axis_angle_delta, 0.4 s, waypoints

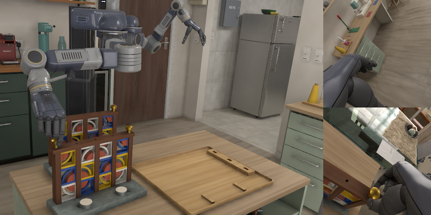R 48 -728 231, 1 0 -100, 71 -71 1, 13, tips 16 27 124, 15 67 125, 7 44 75, -9 40 68, -20 39 61. L 430 382 445, 0 0 -100, -100 0 0, 96, tips 15 12 123, 21 -106 124, 4 -106 125, -13 -107 122, -28 -104 102. Base. Camera 402 -1561 604, -6 96 -28, 99 9 7

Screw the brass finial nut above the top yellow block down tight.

right position: 0.0 0.0 0.1; rotation: -0.76 0.64 -0.09 0.7; gripper: 0.9; thumb: -1.8 0.5 0.0; index: 1.6 -0.3 0.0; middle: 0.0 0.0 -0.2; ring: 0.0 0.0 0.0; little: -0.1 0.0 -0.1
left position: 0.0 0.1 0.0; rotation: 0.72 -0.68 -0.16 0.2; thumb: 0.0 0.0 0.0
base: 0.0 0.0 0.1
